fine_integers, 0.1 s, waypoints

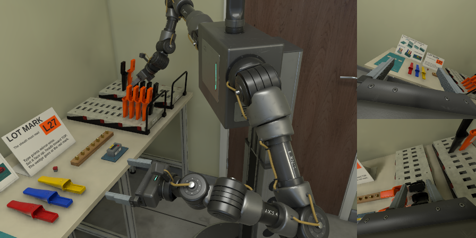R 379 -604 225, 62 -42 -66, -56 -83 0, 49. L 468 337 336, 84 -53 -7, -52 -84 16, 110. Base. Camera 419 1010 871, -14 -86 -49, -98 18 -4
37868,-60444,22457,25466,-7746,11496,4897,46774,33678,33559,19610,-3930,17414,11000,0,0,0

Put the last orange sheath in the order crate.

37680,-61444,26447,25485,-7764,11486,4897,46686,33708,33660,19609,-3931,17416,11000,53,2,0
